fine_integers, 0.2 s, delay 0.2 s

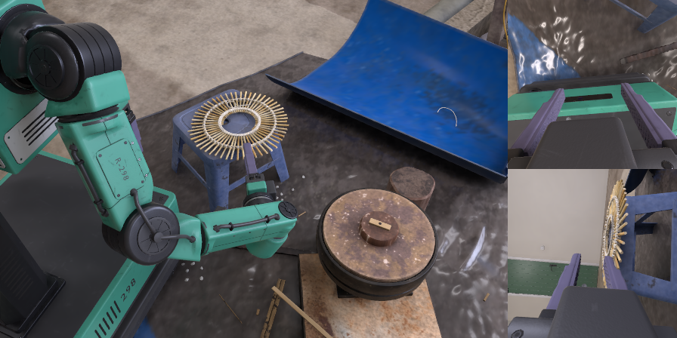R 369 -301 254, 85 52 0, 0 0 -100, 32. L 270 -33 288, 0 0 -100, 0 -100 0, 80. Camera -291 -615 1014, 61 28 -74, 38 -92 -3
36945,-30103,25424,-14207,7967,-7935,3201,27018,-3309,28817,-31398,15,41,8000

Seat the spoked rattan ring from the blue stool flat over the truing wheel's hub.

36943,-30057,24174,-14229,7990,-7952,3201,27051,-3312,27511,-31406,15,24,8000
